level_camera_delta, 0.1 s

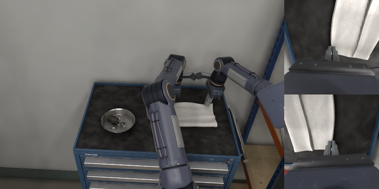R 318 865 985, -17 99 0, -1 0 100, 2. L 151 865 994, 0 100 0, 0 0 -100, 3. Camera 891, 0 64 77, 100 -1 0

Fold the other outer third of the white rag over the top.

R498470483511500500498 L499472484511499500497
